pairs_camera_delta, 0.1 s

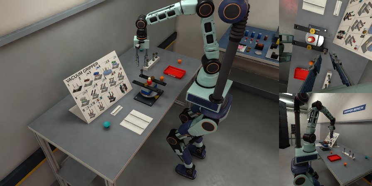R 14 -198 1437, 0 76 65, -100 -3 3, 34. Base. Camera 1857, 0 -76 -65

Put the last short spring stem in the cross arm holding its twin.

position x=+0 y=-5 z=-5 rotation rx=+0.0 ry=+0.1 rz=-0.1 | base forward=+0 left=+0 turn_left=+0.0
